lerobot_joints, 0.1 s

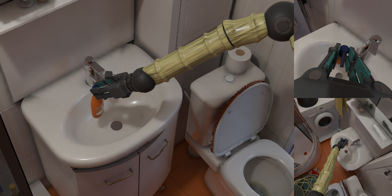R joints 125 -10 39 81 68 21 95, 921 279 129, 70 35 -62, 45 -89 1, 24. Torso joints 507. Camera 41 816 1317, 48 -42 -77, -64 -77 3
{"j1.pos": 125.1, "j2.pos": -10.1, "j3.pos": 38.6, "j4.pos": 81.2, "j5.pos": 68.2, "j6.pos": 20.9, "j7.pos": 94.8, "grip.pos": 22, "t1.pos": 506.9}

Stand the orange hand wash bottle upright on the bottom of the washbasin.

{"j1.pos": 122.6, "j2.pos": -6.3, "j3.pos": 40.9, "j4.pos": 86.6, "j5.pos": 56.0, "j6.pos": 24.4, "j7.pos": 102.9, "grip.pos": 0, "t1.pos": 506.9}
